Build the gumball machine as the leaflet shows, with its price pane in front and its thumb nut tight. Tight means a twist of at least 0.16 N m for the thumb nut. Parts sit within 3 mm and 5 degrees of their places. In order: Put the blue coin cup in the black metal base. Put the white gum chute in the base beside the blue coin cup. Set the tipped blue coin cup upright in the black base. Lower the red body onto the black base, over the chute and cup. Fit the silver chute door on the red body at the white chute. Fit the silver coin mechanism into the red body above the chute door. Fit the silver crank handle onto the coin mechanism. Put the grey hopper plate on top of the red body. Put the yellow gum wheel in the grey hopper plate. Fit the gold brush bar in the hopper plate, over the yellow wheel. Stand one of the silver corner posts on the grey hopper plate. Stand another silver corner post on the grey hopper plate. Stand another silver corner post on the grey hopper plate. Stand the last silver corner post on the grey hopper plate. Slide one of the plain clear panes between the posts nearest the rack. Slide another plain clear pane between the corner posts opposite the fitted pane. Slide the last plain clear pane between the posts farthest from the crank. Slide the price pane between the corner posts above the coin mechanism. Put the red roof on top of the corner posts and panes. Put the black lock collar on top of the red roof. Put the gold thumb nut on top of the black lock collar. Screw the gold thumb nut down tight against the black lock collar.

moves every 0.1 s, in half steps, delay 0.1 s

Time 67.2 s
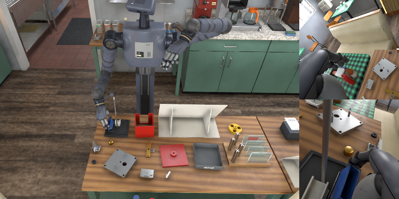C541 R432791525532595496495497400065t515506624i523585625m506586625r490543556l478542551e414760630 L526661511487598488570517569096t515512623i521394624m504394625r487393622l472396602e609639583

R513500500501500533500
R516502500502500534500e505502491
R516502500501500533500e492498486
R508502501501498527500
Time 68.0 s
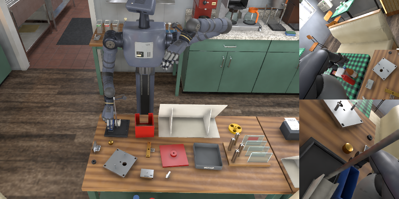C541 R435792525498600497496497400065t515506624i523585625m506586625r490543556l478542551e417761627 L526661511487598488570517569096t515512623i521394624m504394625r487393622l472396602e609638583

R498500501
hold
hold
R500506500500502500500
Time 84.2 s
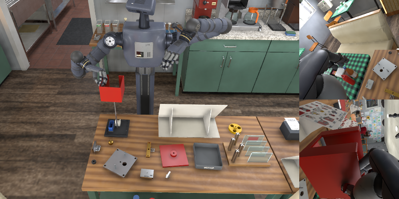C541 R429708525522574437597481512000t515538623i521552626m505553625r487554621l472548609e373733597 L526661511487598488570517569096t515512623i521394624m504394625r487393622l472396602e609639583

R498498501500500497500
hold
R501508502
R504526499
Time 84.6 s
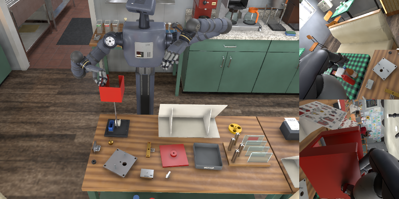C541 R429709525523574437597480512000t515538623i521552626m505553625r487554621l472548609e374734597 L526661511487598488570517569096t515512623i521394624m504394625r487393622l472396602e609639583

R504550499t506533483l501499500
R500570503e529542546
R497584505
R498588504
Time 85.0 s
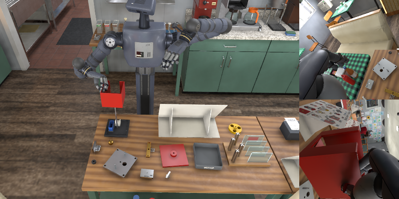C541 R429724525523574437597480512000t516538623i521552626m505553625r487554621l472548609e379742607 L526661511487598488570517569096t515512623i521394624m504394625r487393622l472396602e609638583

R500590500
R502590499
R503590500
R505592503500500497500e538524541
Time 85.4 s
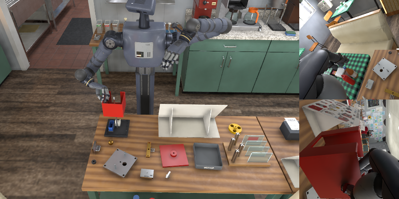C541 R429745525523574437597480512000t516538623i521552626m505553625r487554621l472548609e386748618 L526661511487598488570517569096t515512623i521394624m504394625r487393622l472396602e609638583

R504594505
R501594504
R500582503
R500562503
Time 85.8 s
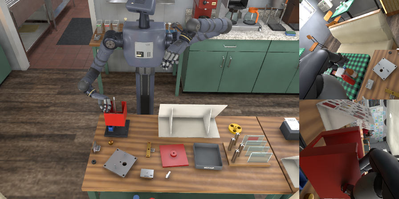C541 R429765525524574437597479512000t516538624i521552626m505553625r487554621l472548610e393752625 L526661511487598488570517569096t515512623i521394624m504394625r487393622l472396602e609638583

R498536501
R498512501
R500500503
Rr502492496l500500499
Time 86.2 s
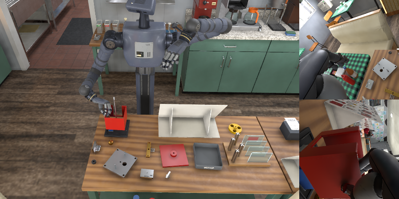C541 R429771525523574437597479512000t516538624i521552626m505553625r487554621l472548609e394753626 L526661511487598488570517569096t515512623i521394624m504394625r487393622l472396602e609638583

hold
hold
R499506498
R498516494502498499500
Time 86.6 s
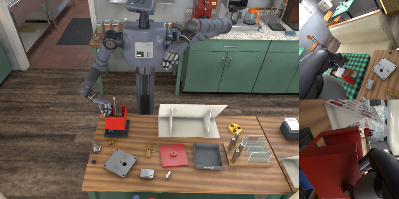C541 R429771525523574437597480512000t516538623i521552626m505553625r488554621l472548608e394753626 L526661511487598488570517569096t515512623i521394624m504394625r487393622l472396602e609638583

R499522496
R499524498
R498522501
R498518501
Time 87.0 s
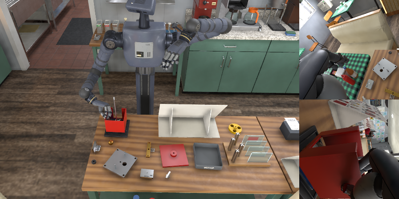C541 R429777524524575438597480513000t516538624i521552626m505553625r488554621l472548609e395753625 L526661511487598488570517569096t515512623i521394624m504394625r487393622l472396602e609638583

R501514502
R500512500
R500508500
R500506500
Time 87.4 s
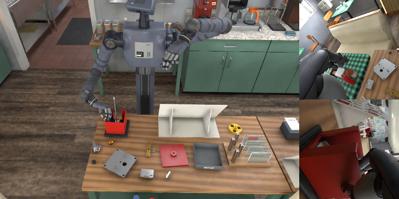C541 R429780524524575438597479513000t516538623i521552626m505553625r488554621l472548609e396754626 L526661511487598488570517569096t515512623i521394624m504394625r487393622l472396602e609638583

hold
hold
hold
R499502498
hold
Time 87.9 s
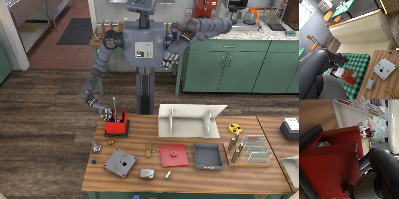C541 R429780524524574438597479513000t516538623i521552626m505553625r488554621l472548609e396754626 L526661511487598488570517569096t515512623i521394624m504394625r487393622l472396602e609638583

R498502501
R500500503499502498500
R500502503
R500502503
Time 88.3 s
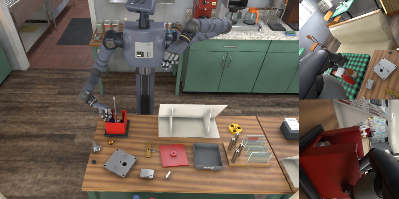C541 R429781524524574437597479512000t516538623i521552626m505553625r488554621l472548609e397754626 L526661511487598488570517569096t515512623i521394624m504394625r487393622l472396602e609638583

R498502501502502499500
R498502501
Rt505532484l502499500
hold
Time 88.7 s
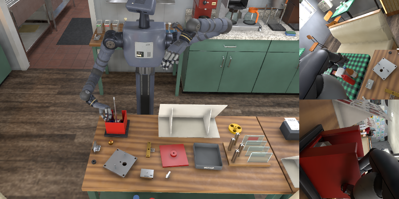C541 R429781525523574437597479511000t516538624i521552626m505553625r488554621l472548609e397754627 L526661511487598488570517569096t515512623i521394624m504394625r487393622l472396602e609638583

R498504501500500500500t504525489i498482491m500493496r501494497
Rt501509497i499494498m500497499r500498499l501500500
Rt500499500i500501500m500501500r500501500l499502500
Rt500498500i499502500m500502500r500502500l500502500
Rt500497500i500503500m500503500r500503500l500503500
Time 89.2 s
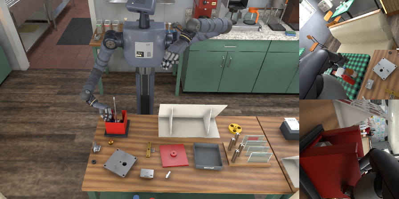C541 R429782525523574437597479512003t515537624i521554626m505555626r488556622l471549609e397754627 L526661511487598488570517569096t515512623i521394624m504394625r487393622l472396602e609638583

Rt501496500i500503500m500504500r500504500l500504500
Rt500489500i500511498m500512499r500510500l501520500
Rt500491500i500513499r500510500l503520500
Ri500510500m500508500l504518499
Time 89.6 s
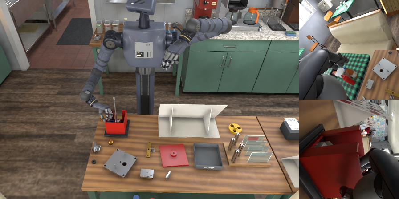C541 R428782525523574437597479511021t515528624i521563625m505565625r488565622l471565609e397754627 L526661511487598488570517569096t515512623i521394624m504394625r487393622l472396602e609638583

Rt500498501l502506499
Rl499500500
Rl499498501
Ri500499500
hold
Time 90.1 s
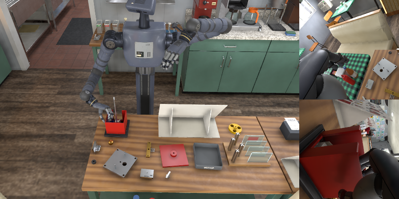C541 R428782525523574437597479511027t515526625i521567626m505568625r488568622l472570609e397754627 L526661511487598488570517569096t515512623i521394624m504394625r487393622l472396602e609638583

Rm499500500
R500498500e506504498
R500486500
R498470501
R497452503
